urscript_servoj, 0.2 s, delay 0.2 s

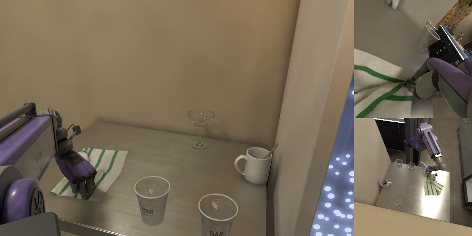R joints 14 80 12 -26 -105 133, 437 -186 18, 2 1 -100, -85 -53 -2, 0, tips 16 42 121, 18 54 120, 6 35 83, -8 30 74, -17 31 65. Torso joints 709. Camera -254 -112 526, 81 -44 -38, -47 -88 2
servoj([0.2424, 1.3892, 0.012, -0.4553, -1.8268, 2.3195])
rq_move(255)
set_thumb([0.016, 0.042, 0.121])
set_index([0.018, 0.054, 0.120])
set_middle([0.006, 0.035, 0.083])
set_ring([-0.008, 0.030, 0.074])
set_little([-0.017, 0.031, 0.065])
set_torso([0.709])

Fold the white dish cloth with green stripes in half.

set_thumb([0.021, 0.075, 0.102])
set_index([0.024, 0.022, 0.102])
set_middle([0.007, 0.033, 0.079])
set_ring([-0.008, 0.028, 0.067])
set_little([-0.016, 0.031, 0.059])
